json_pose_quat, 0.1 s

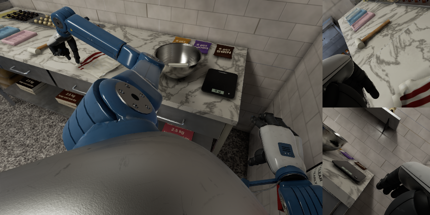R 525 244 58, 33 46 -82, 47 67 57, 136, tips 21 -15 175, 30 149 177, 6 149 178, -18 150 173, -40 147 146. L -65 1073 74, 2 1 -100, 62 -79 0, 31, tips 21 -30 177, 22 -103 178, 9 -62 105, -14 -57 94, -30 -56 85. Camera 85 79 593, 26 62 -74, 92 -38 0
{"right": {"position": [0.525, 0.244, 0.058], "rotation": [0.093, 0.289, 0.910, 0.282], "gripper": 0.136, "thumb": [0.021, -0.015, 0.175], "index": [0.030, 0.149, 0.177], "middle": [0.006, 0.149, 0.178], "ring": [-0.018, 0.150, 0.173], "little": [-0.040, 0.147, 0.146]}, "left": {"position": [-0.065, 1.073, 0.074], "rotation": [0.002, -0.945, -0.326, -0.012], "gripper": 0.031, "thumb": [0.021, -0.030, 0.177], "index": [0.022, -0.103, 0.178], "middle": [0.009, -0.062, 0.105], "ring": [-0.014, -0.057, 0.094], "little": [-0.030, -0.056, 0.085]}}

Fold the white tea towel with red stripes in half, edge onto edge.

{"right": {"position": [0.525, 0.245, 0.058], "index": [0.030, 0.148, 0.177]}, "left": {"position": [-0.044, 1.064, 0.064], "rotation": [-0.004, -0.943, -0.333, -0.025], "gripper": 0.045, "thumb": [0.021, -0.019, 0.177], "index": [0.022, -0.113, 0.178], "middle": [0.008, -0.062, 0.105]}}
